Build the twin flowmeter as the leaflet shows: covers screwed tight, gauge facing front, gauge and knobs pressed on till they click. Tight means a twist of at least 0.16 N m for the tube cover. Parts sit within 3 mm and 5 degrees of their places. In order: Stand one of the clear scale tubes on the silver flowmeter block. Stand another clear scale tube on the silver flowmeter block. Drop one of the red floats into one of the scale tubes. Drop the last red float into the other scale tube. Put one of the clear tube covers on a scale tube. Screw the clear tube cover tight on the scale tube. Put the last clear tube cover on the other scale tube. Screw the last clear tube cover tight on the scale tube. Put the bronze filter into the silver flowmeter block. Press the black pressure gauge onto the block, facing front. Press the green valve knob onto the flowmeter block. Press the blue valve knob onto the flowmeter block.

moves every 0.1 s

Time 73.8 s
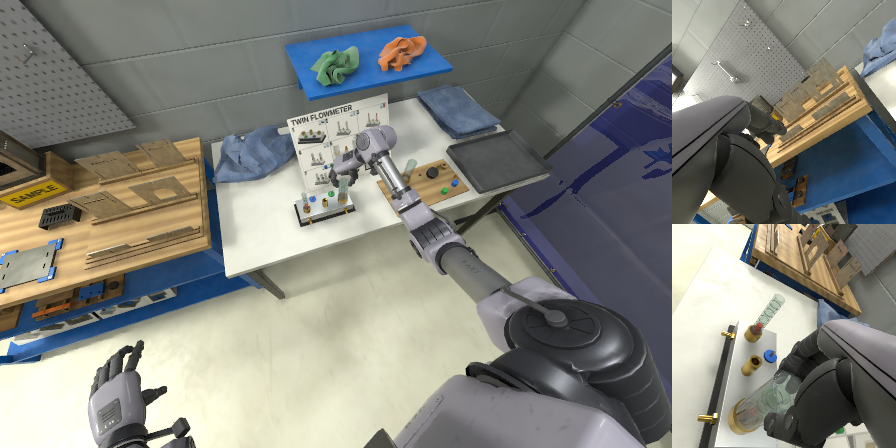C562 R509663377501600500401501517030t514524624i523570625m505567624r489540559l473538554e563629303 L396648235466588533549547426096t515512623i526395624m505394625r484394622l460398603e466644137 E461562

R498501499500553501500t503509498i500495499m500499500r500501497l500501498
R498501499501552501500t503507499i500496499m500501500l500501498
R498500499501552500500t503510498i500495499m500499500r500501499
R498500499500554500500t504515497i499493499m500497499l500501499
R498500500500553500500t504517497i499492499m500496499r500501500l500501499
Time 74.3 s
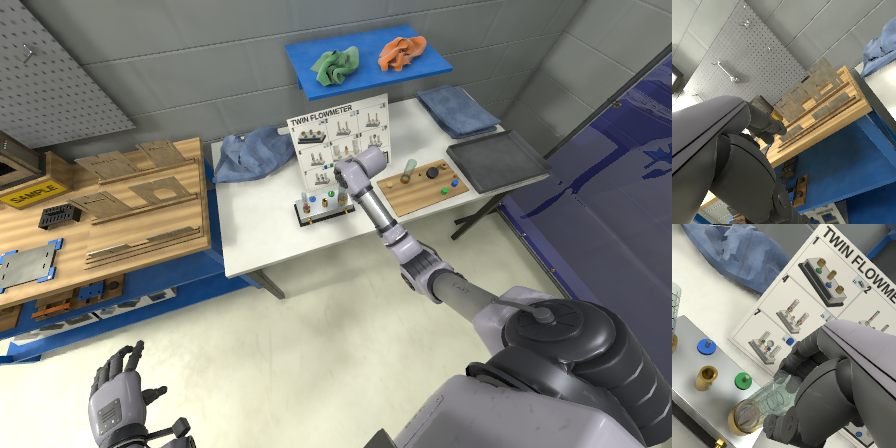C562 R509663377500600499461501592031t514523624i523570625m505568624r488542556l472539552e555640287 L396648235465588533549547426096t515512623i526395624m505394625r484394622l460398603e466644138 E461562

R498500500501552499500t504517496i499491498
R497500500501553499500t504516496i499492498r500501499
R497500501500552499500t504514497i499494498m500498499
R497500501500554499500t505512498
R497500501501552499500t505511498i500495499
